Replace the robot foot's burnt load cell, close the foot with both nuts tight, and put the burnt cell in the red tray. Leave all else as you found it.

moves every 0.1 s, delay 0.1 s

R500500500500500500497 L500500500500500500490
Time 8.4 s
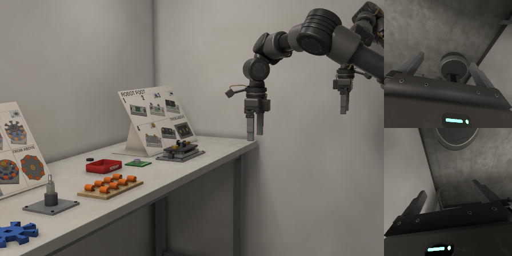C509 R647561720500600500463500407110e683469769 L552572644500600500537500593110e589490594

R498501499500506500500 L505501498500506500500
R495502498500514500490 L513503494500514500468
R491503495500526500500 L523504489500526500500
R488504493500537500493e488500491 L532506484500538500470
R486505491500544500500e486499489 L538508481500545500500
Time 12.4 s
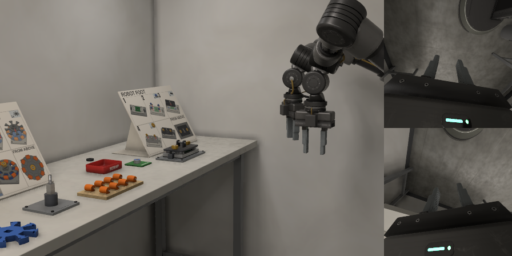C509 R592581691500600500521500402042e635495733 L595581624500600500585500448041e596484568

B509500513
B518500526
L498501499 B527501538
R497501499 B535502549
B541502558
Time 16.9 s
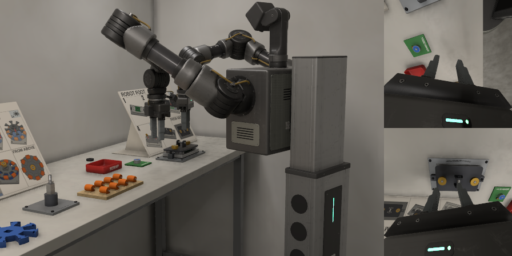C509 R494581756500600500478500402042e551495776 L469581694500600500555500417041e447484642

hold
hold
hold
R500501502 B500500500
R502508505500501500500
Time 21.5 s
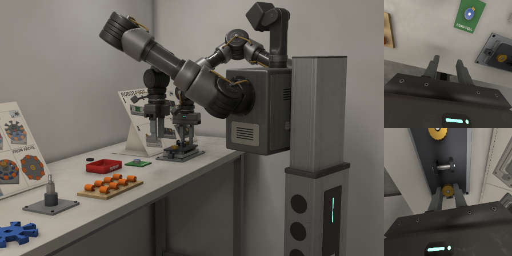C509 R495598761500600500404500528026e549496774 L469581694500600500541500591041e445487642

R500500500500449500511
R500500500500469500500
R500500500500488500500
hold
R500500500500504500500
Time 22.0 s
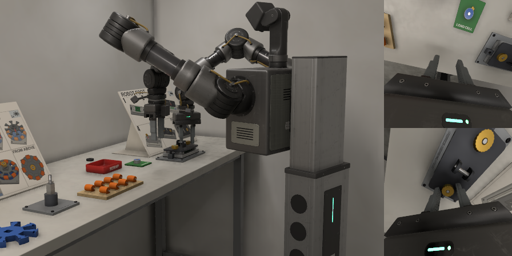C509 R495598761500600500405500468037e549494772 L469581694500600500541500591041e445487642

R500500500500523500500
R501500500500543500500
R500500500500552500500
R500500500500554500500
R500500500500554500500
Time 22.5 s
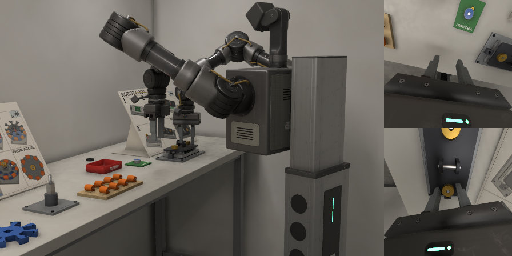C509 R495598761500600500404500529037e549498776 L469581694500600500541500591041e445487642

R500500500500554500500
R500500500500555500500
R500500500500554500500
R500500500500554500500
R500500500500554500500e500509505
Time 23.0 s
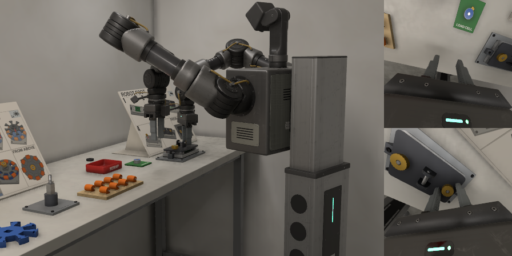C509 R495598761500600500474500597037e550505781 L469581694500600500541500591041e445487642

R500500500500554500500
R500500499500554500500
R501500500500554499500e499504501
R500500500500554499500e499498498
R500499500500553500500e500496498
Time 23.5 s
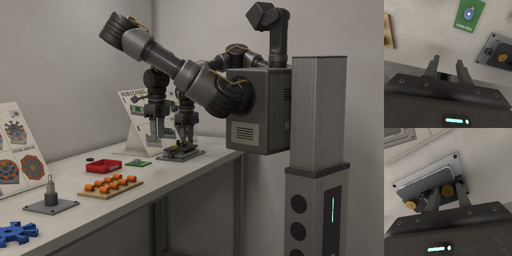C509 R495598761500600500568500573037e549509783 L469581694500600500541500591041e445487642

R500500500500554500500e500500500
R501500500500554500500e500499500
R501500500500554500500e500500500
R500500500500554500500e500499499
R500500500500555500500e500501500
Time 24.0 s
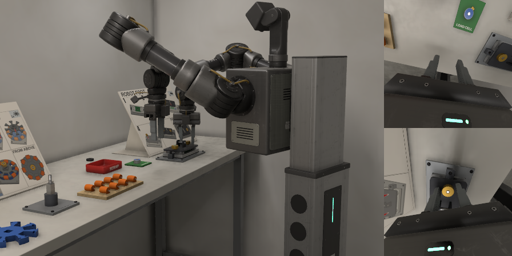C509 R495598761500600500598500482037e550509783 L469581694500600500541500591041e445486642

R500500500500554500500e500498499
R500500500500553500500
R500500500499554500500e500500500
R501500500499554500500e500499500
R501499500500553500500e500498499
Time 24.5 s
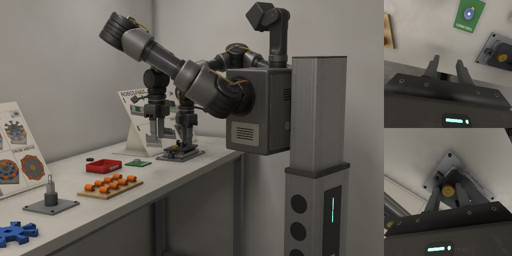C509 R495598761500600500536500407037e550509783 L469581694500600500541500591041e445487642

R500500500500549500500
R500500500500532500500
R500500500499512500500
hold
hold
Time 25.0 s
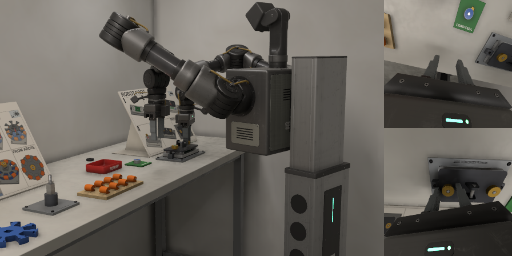C509 R495598761500600500479500402037e550510784 L469581694500600500541500591041e445487642

R500500500500499500463
hold
hold
hold
R501500500501496500500
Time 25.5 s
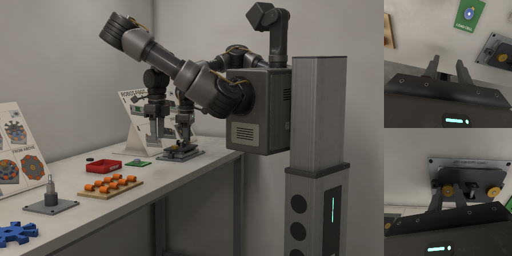C509 R495598761500600499480499402026e550510784 L469581694500600500541500591041e445487642

R501500500501478500500e499493496
R501500500500458500500
R501500500500447500500e500486493
R501500500501446500500
R501500501501446500500
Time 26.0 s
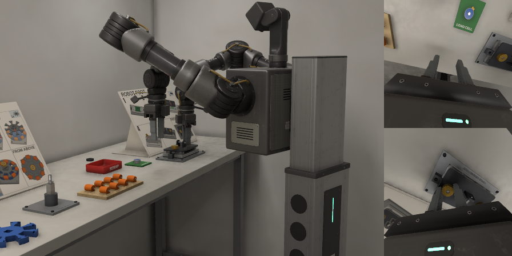C509 R495598761500600499540500408026e550506782 L469581694500600500541500591041e445487642

R501500501501445500500
R501500501501446500500e499486490
R500500501501447500500
R500500501501446500500
R500500501501446501500
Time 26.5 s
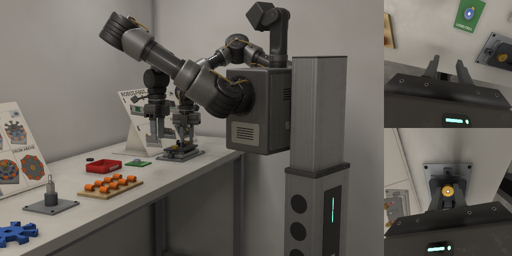C509 R495598761500600499599500485026e549500778 L469581694500600500541500591041e445486642

R500500501500445501500e500486489
R500500501500446501500e500492493
R500500501501445501500e500497497
R500500501500446501500e500499500
R500500501500446501500e500500501
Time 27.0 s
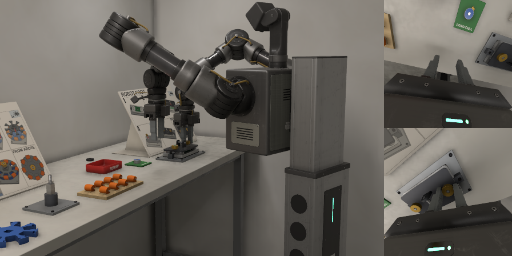C509 R495598761500600500565500576026e549496774 L469581694500600500541500591041e445487642

R500500501500446501500e501500501
R500500501500446501500e501501502
R500500500500446501500e500500501
R500500500500446501500e500500501
R500500500500446500500e501501501
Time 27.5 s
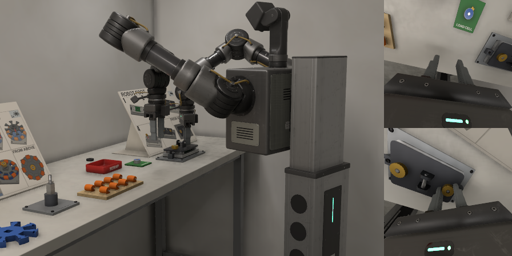C509 R495598761500600500471500596026e549495774 L469581694500600500541500591041e445486642

R500500500500446500500e500500500
R500500500500446500500e500501501
R500500500500446500500e500500500
R500500500500445500500e500500500
R500500500500446500500
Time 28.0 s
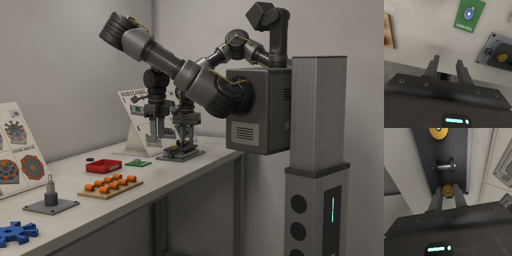C509 R495598761500600500403500526026e549496774 L469581694500600500541500591041e445487642

R500500500500450500511
R500500500500468500500
hold
R500499500500498500500
R500499500500503500500
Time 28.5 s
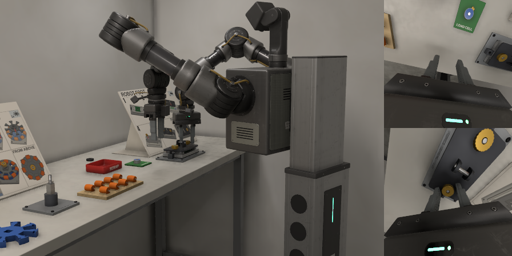C509 R495598761500600500405500468037e549493771 L469581694500600500541500591041e445486642

R500500500500522500500
R500500500500542500500
R500500500500551500500
R500500500500553500500
R501500500500553500500
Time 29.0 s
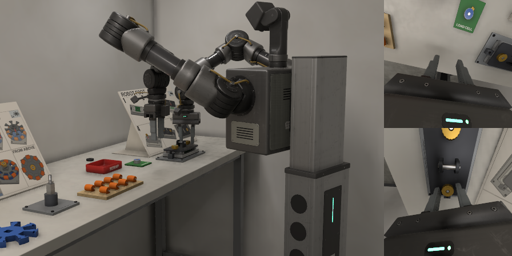C509 R495598761500600500404500529037e549496775 L469581694500600500541500591041e445486642

R500500500500552500500
R500500500500553500500
R500500500500552500500
R500500500500553500500
R500500500500553500500e500509505
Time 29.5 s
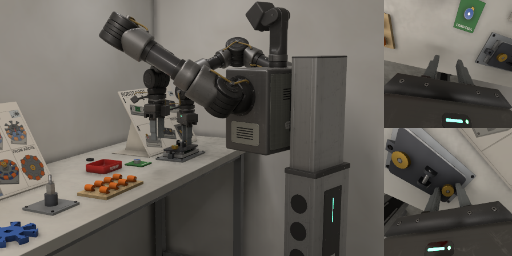C509 R495598761500600499471500596037e550503780 L469581694500600500541500591041e445486642

R501500500500552500500
R500500499500553500500
R500500500500552499500e499509503
R500500500500553499500e499502500
R500500500500552500500e500500500
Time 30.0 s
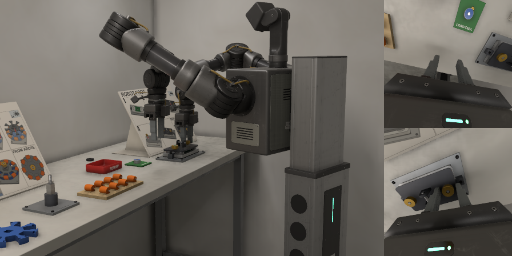C509 R495598761500600499563500577037e550509783 L469581694500600500541500591041e445487642

R500500500500552500500e500498499
R501500500500552500500
R501500500500552500500e500500500
R500501500500553500500
R500499500500552500500e499498498
